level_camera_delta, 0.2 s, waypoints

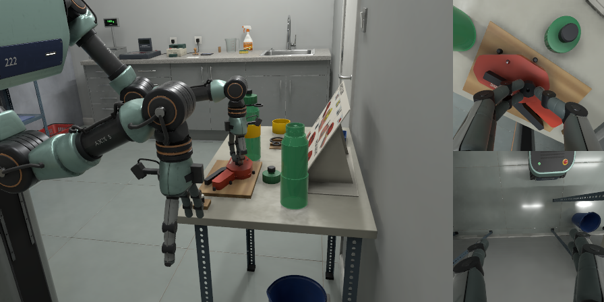R -98 373 580, 0 100 0, 20 0 98, 126, tips 0 -75 146, 12 74 147, -12 74 147. L 18 464 1147, 0 100 0, 28 0 -96, 16, tips 0 18 145, 12 -15 147, -12 -15 146. Base. Camera 536, -2 36 93, 100 5 0

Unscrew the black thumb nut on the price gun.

R500500500 L500499500500449500485t500485494i500511496m500511496
